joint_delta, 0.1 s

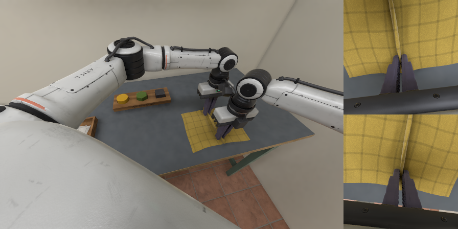R joints 88 16 -93 91 88 -86 33, 452 -22 13, 0 0 -100, 67 -75 0, 7. L joints 89 14 -95 66 92 -85 -86, 553 68 14, 0 0 -100, -66 75 0, 5. Torso joints 330. Base. Camera 137 37 445, 57 31 -76, 48 -88 0

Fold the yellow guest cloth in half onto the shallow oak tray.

R497500497497498502498499 L497499498497499503498495 B500500500
